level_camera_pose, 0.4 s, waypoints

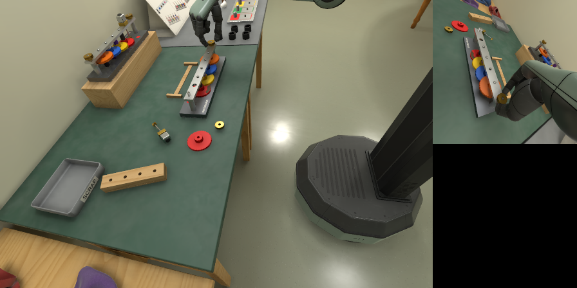R -79 391 804, 1 100 0, -83 1 -55, 15, tips 20 32 149, 20 81 150, 8 53 88, -13 49 80. Base. Camera 1310, -12 78 61, 99 15 0
R480598451501600500417501445015t500500500i500500500m500500500r500500500 B500500500

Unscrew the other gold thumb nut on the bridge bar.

R480598451501600500400501503015m500500501
